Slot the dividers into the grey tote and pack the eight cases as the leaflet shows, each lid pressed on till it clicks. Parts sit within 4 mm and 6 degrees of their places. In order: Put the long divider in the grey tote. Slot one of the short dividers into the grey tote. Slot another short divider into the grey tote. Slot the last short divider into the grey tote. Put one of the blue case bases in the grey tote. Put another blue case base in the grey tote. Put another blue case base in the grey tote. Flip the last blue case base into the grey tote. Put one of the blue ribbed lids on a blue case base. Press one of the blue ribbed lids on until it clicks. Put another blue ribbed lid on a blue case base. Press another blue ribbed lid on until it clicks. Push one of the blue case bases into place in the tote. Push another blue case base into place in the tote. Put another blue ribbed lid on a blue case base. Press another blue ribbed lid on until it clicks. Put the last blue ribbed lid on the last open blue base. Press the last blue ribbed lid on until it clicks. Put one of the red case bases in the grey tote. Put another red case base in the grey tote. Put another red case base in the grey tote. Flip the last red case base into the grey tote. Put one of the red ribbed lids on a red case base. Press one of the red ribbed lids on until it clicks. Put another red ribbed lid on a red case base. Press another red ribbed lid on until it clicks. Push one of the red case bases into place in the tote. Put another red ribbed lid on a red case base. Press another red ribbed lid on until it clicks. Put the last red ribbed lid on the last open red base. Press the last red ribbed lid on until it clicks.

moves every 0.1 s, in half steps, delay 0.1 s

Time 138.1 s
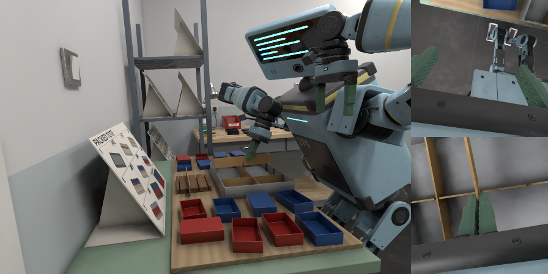C509 R540561477457590494484499599002e530495549 L585514410500600500491500600110e632481353

R504516502
R501514502500502500500
R500510500
R500506500
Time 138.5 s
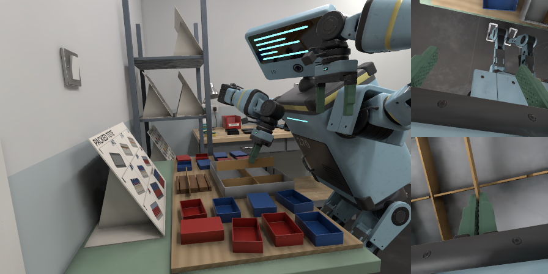C509 R541564478458591495488499599002e529497547 L585514411500600500491500600110e632481353

hold
hold
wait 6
R502502499
hold
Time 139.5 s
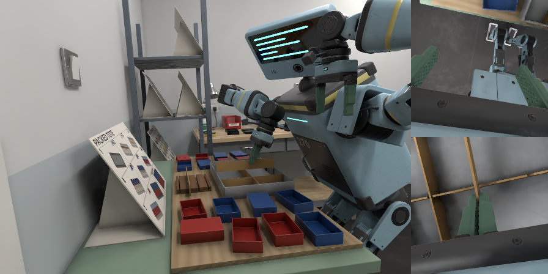C509 R541565478458591495488499599002e529497547 L585514410500600500491500600110e632481353

R502502499
R499504498
R499504498e500496500
Re502494499
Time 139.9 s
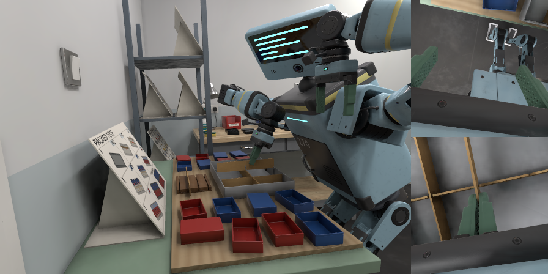C509 R542566477458591495488499599002e529498546 L585514410500600500491500600110e632481353

hold
hold
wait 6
R500500500500498500500
R500502500
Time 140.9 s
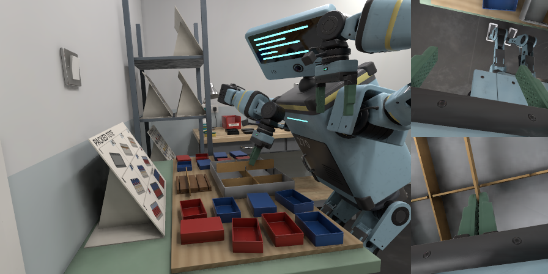C509 R542566477458591495488499599002e529497546 L585514410500600500491500600110e632481353

R501504502
R501506502
R500508500
R502510499
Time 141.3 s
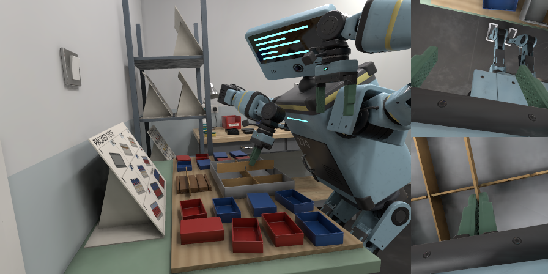C509 R542567477457590495487499599002e529497546 L585514411500600500491500600110e632481353

R500508500
R500506500
hold
hold
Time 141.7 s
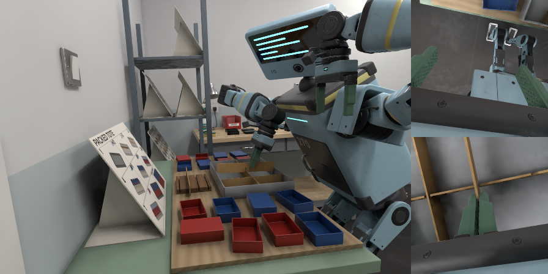C509 R542568477457590495487499599002e529498545 L585514411500600500491500600110e632481353

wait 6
R500500500
R500498500
R500496500
R497496500
R497496500
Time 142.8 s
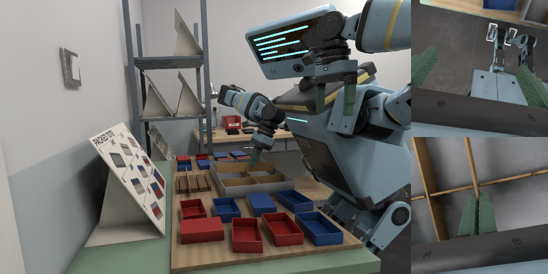C509 R542567477458591495487499599002e529498546 L585514410500600500491500600110e632481353

R500498500500502500500
R500502500
R500506500
R500508500
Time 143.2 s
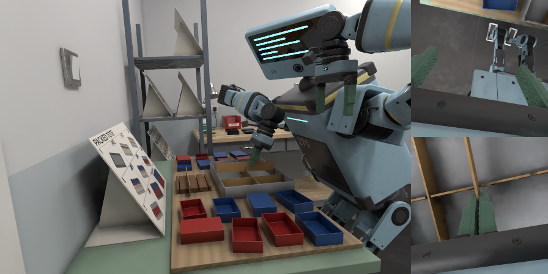C509 R541567477458591496488499599002e529498546 L585514410500600500491500600110e632481353

R502508499
R502508499
R502508499
R502508499
